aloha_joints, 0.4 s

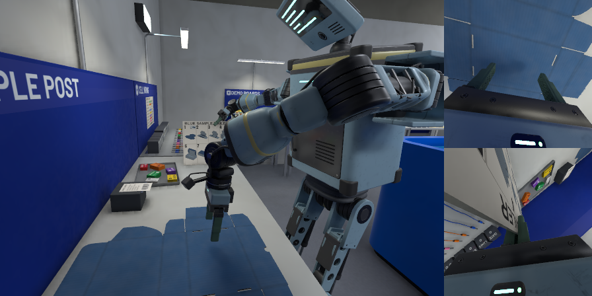R joints 116 110 -118 54 145 -70 128, 224 -780 245, 74 27 -61, 10 86 50, 3. L joints 98 20 -123 82 90 -54 56, 504 132 98, 11 -1 -99, -12 -99 0, 90. Torso joints 519. Base. Camera 658 644 460, -31 -92 -25, -95 32 3
[1.706, 0.351, -2.153, 1.425, 1.574, -0.939, 0.974, 0.82, 2.016, 1.922, -2.067, 0.936, 2.536, -1.230, 2.242, 0.03, 0.519, 0.000, 0.000, 0.000]

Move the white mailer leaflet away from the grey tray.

[1.708, 0.350, -2.153, 1.426, 1.573, -0.940, 0.976, 0.82, 2.036, 1.930, -2.089, 0.935, 2.549, -1.222, 2.217, 0.34, 0.519, 0.000, 0.000, 0.000]
